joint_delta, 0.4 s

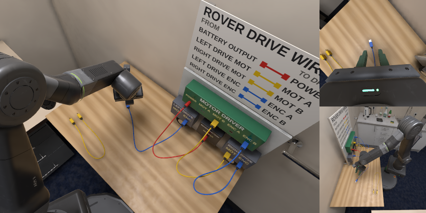R joints 51 38 85 24 38 -51, 408 -443 138, 41 -12 -90, -28 -96 0, 33. Torso joints 452. Camera -67 -296 843, 45 -30 -84, -47 -88 6

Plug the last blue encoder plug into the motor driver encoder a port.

R552564503764468155497
